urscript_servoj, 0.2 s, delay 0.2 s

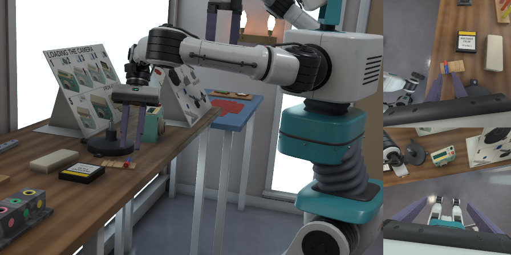R joints 119 2 -76 77 -63 109 -97, 370 44 311, 0 0 -100, 0 -100 0, 128. L joints 99 44 -107 89 -90 104 -15, 457 347 51, -22 37 -90, 85 52 1, 29. Torso joints 343. Base. Camera -347 1300 430, 52 -82 -25, -83 -55 8
servoj([2.0812, 0.0365, -1.3339, 1.3457, -1.1032, 1.9023, -1.6907]) # right
rq_move(0) # right
servoj([1.7257, 0.7599, -1.8691, 1.5476, -1.5732, 1.8098, -0.2663]) # left
rq_move(198) # left
set_torso([0.343])
set_base([0.000, 0.000, 0.0000])

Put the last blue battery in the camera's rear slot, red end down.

servoj([2.0810, 0.0360, -1.3339, 1.3447, -1.1033, 1.9023, -1.6912]) # right
servoj([1.7121, 0.7647, -1.8729, 1.5502, -1.5827, 1.7932, -0.2668]) # left
set_base([0.000, 0.000, -0.0002])
